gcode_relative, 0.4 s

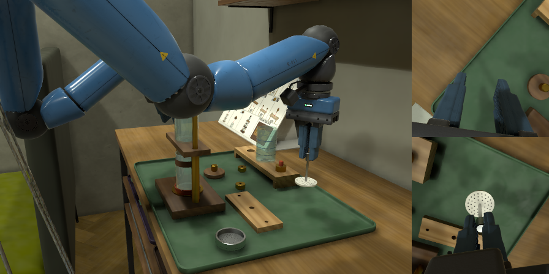R 633 -60 132, 0 0 -100, 54 -84 0, 11. L 422 288 148, 35 21 -91, 52 -86 0, 36. Base. Camera 186 -648 378, 33 90 -29, 94 -34 0

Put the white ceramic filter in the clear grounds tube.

T1 G91 G1 X0.0 Y-0.2 Z2.8 A0.0 B0.0 C0.0 S0.4
T2 G91 G1 X0.3 Y-0.3 Z2.2
